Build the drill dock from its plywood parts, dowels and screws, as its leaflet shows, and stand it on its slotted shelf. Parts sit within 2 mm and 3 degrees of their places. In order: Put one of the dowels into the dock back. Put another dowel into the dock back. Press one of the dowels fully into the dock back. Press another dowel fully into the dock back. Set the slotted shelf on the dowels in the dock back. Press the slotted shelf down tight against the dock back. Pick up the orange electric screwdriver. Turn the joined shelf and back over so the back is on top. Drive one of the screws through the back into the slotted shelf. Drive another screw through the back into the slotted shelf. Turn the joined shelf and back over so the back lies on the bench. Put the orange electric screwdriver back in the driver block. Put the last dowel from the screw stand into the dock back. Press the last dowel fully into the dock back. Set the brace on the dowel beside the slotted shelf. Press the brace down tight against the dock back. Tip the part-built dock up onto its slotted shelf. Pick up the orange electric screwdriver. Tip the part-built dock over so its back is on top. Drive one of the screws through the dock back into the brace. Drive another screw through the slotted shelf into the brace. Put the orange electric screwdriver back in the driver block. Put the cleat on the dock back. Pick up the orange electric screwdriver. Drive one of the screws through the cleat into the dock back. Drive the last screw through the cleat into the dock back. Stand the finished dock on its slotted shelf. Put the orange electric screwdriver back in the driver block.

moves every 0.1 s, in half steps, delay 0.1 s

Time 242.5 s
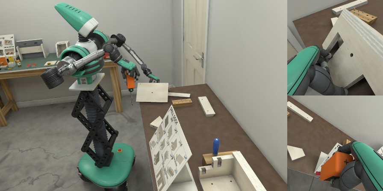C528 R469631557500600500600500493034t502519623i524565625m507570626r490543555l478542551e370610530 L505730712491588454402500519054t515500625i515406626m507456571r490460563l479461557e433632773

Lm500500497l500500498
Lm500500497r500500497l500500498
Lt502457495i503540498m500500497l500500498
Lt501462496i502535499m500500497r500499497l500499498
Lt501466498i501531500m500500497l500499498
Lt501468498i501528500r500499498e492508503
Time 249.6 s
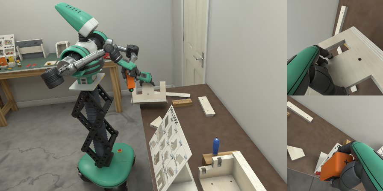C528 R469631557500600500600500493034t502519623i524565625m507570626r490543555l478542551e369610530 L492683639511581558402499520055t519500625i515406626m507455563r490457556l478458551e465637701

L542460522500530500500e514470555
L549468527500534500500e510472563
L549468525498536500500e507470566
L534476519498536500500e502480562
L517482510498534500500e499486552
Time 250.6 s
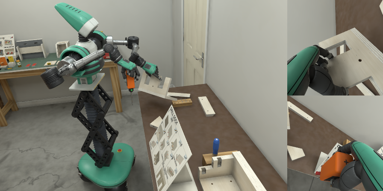C528 R469631557500600500600500493034t502519623i524565625m507570626r490543555l478542551e369610530 L507673645542581540432499573055t517500625i516405626m507455563r490457556l478458551e467627728

L498494502498534502500
L500494502498534500500
L498494502498536502500
L498494502498536502500e486488542
L498494504498534502500
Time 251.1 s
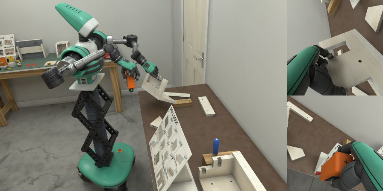C528 R469631557500600500600500493034t502519623i524565625m507570626r490543555l478542551e370610530 L507673645551582524459499591055t516500625i516405626m507455563r490457556l478458551e464626739

L498496504498534502500
L500494502498534502500
L500494502498534502500
L500494502498534502500
L500494504500534502500e493480515
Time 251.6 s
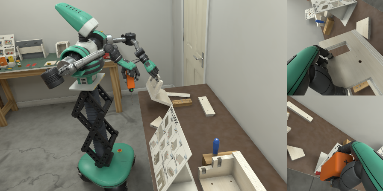C528 R469631557500600500600500493034t502519623i524565625m507570626r490543555l478542551e369610530 L508673645555583506490499600055t516500625i516405626m507455563r490457556l478458551e460624747

L500494504500536502500
L502494504500536502500
L500494502498534502500
L502494502500534502500
L502494502500534502500
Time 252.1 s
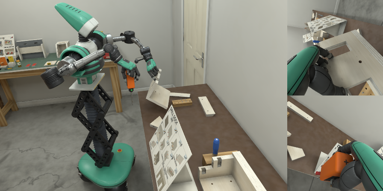C528 R469631557500600500600500493034t502519623i524565625m507570626r490543555l478542551e369610530 L509673644553584490520499598055t516500625i516405626m507455563r490457556l478458551e459620750

L500494502500536502500
L500492502500536502500
L502494502500536502500e508510483
L502494502500536502500
L502494502500534500500
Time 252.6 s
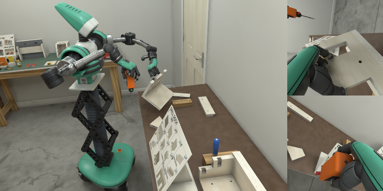C528 R469631557500600500600500493034t502519623i524565625m507570626r490543555l478542551e369610530 L510673644544585472553500585055t516500625i516405626m507455563r490457556l478458551e460624748

L502496502502534500500
L502496502502534502500
L502494500502536502500
L502494500500536502500
L504494500502534500500
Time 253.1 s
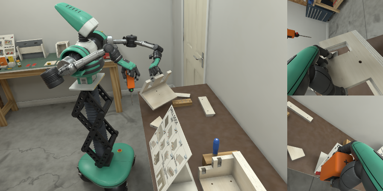C528 R469631557500600500600500493034t502519623i524565625m507570626r490543555l478542551e369610530 L511673644532586460578500563055t516500625i516405626m507455563r490457556l478458551e463627741

L504494502502534500500e516494458
L502494502502534500500
L493500507502532502500
L481504512502530500500
L472512519500528500500
